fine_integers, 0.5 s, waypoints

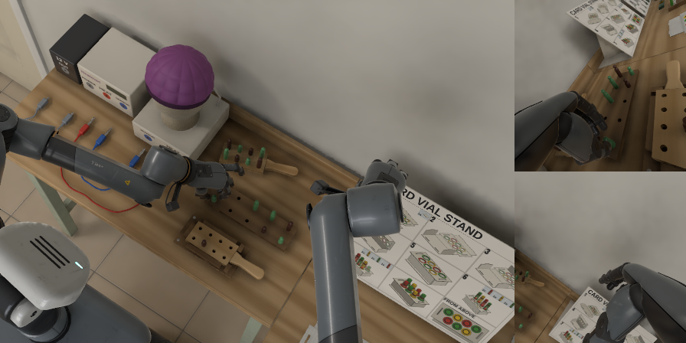R 520 -312 467, 0 0 -100, 100 0 0, 96, tips 17 -13 122, 29 106 123, 6 107 125, -18 107 121. L 518 -3 57, 4 -7 -100, -71 70 -7, 16, tips 17 -31 124, 25 -63 125, 6 -63 124, -20 -125 108. Camera 34 -280 1439, 39 14 -91, 53 -85 9
51994,-31174,46689,-22213,-22213,3,9600,1683,-1261,12197,2906,10597,12349,560,10689,12459,-1797,10680,12108,51812,-336,5691,-12024,28923,-1159,1562,1675,-3080,12367,2496,-6297,12457,560,-6287,12424,-1990,-12506,10802

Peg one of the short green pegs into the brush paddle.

52005,-31176,46684,-22213,-22213,2,9600,1683,-1259,12197,2905,10593,12350,560,10686,12460,-1797,10676,12109,51797,-342,3446,-12008,28922,-1171,1500,1674,-3092,12366,2468,-6306,12455,560,-6204,12420,-2032,-13130,10533
